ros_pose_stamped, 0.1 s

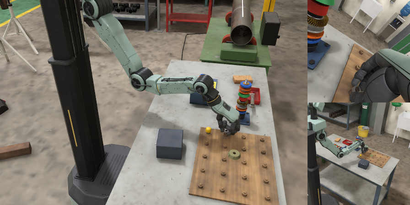R 746 -204 34, 0 0 -100, 99 -17 0, 12, tips 20 40 148, 31 71 150, 8 71 150, -13 49 75. Base. Camera 674 -1280 894, -21 80 -56, 97 24 -2
pose: {position: {x: 0.7457, y: -0.2039, z: 0.0339}, orientation: {x: -0.764, y: -0.645, z: 0.001, w: 0.001}}
gripper: {position: 0.0122}
thumb: {thumb_x: 0.0200, thumb_y: 0.0395, thumb_z: 0.1484}
index: {index_x: 0.0306, index_y: 0.0708, index_z: 0.1500}
middle: {middle_x: 0.0081, middle_y: 0.0710, middle_z: 0.1499}
ring: {ring_x: -0.0135, ring_y: 0.0485, ring_z: 0.0746}
base: {forward: 0.0000, left: 0.0000, turn_left: 0.000}

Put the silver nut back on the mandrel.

pose: {position: {x: 0.7458, y: -0.2040, z: 0.0377}, orientation: {x: -0.764, y: -0.645, z: 0.001, w: 0.001}}
gripper: {position: 0.0000}
thumb: {thumb_x: 0.0205, thumb_y: 0.0461, thumb_z: 0.1467}
index: {index_x: 0.0299, index_y: 0.0677, index_z: 0.1491}
middle: {middle_x: 0.0081, middle_y: 0.0673, middle_z: 0.1484}
ring: {ring_x: -0.0135, ring_y: 0.0495, ring_z: 0.0716}
